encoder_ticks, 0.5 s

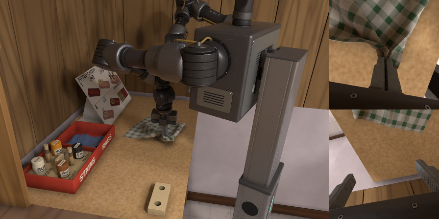R joints 111 9 -128 130 -73 -4 91, 417 -225 192, 15 -36 -92, 92 39 0, 110. L joints 87 -1 -122 121 -56 -28 -40, 334 12 64, 8 -18 -98, -91 -41 0, 2. Torso joints 860. Base. Camera -251 913 683, 50 -76 -42, -83 -56 3
3314,2147,591,3530,1214,2007,3087,110,3034,2038,664,3428,1410,1732,1590,2,860,0,0,2048

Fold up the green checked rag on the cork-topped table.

3314,2146,591,3529,1214,2008,3087,110,2964,1933,657,3412,1356,1673,1695,40,861,0,0,2048
